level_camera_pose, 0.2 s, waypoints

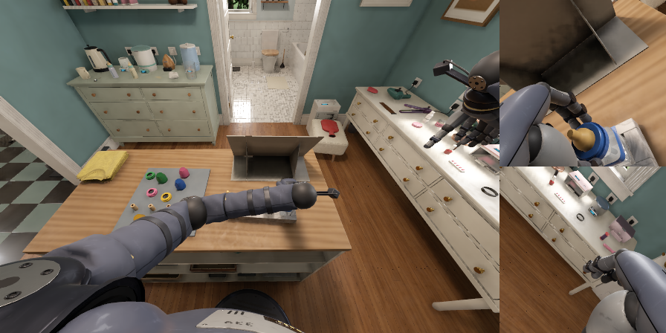R 556 301 371, 0 100 0, 97 0 23, 96, tips 15 -12 123, 21 106 124, 4 106 125, -13 107 122, -28 104 102. L 154 576 352, 1 100 1, 3 1 -100, 41, tips 15 -17 124, 24 -73 126, 6 -72 125, -10 -43 56, -22 -42 51. Base. Camera 706, 0 74 67, 100 0 0
R639575343500600500597500523096t500500500i500500500m500500500r500500500l500500500 L539644338501600501503501400041t500500500i500500500m500500500r500500500l500500500 B500500500

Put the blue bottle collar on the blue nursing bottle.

L539644338501600501460501408026t501487498i499507499m501505499
